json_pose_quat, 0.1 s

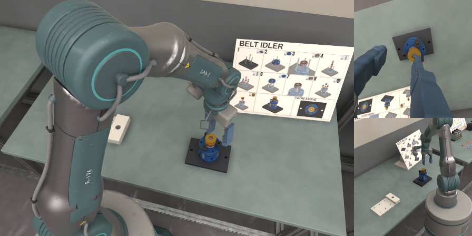R 427 -235 205, 0 0 -100, 49 87 0, 50. Base. Camera -24 -268 938, 53 18 -83, 27 -96 -3
{"arm": {"position": [0.427, -0.235, 0.205], "rotation": [0.001, -0.254, -0.967, -0.001], "gripper": 0.050}, "base": [0.000, 0.000, 0.000]}

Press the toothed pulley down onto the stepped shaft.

{"arm": {"position": [0.389, -0.213, 0.249]}}
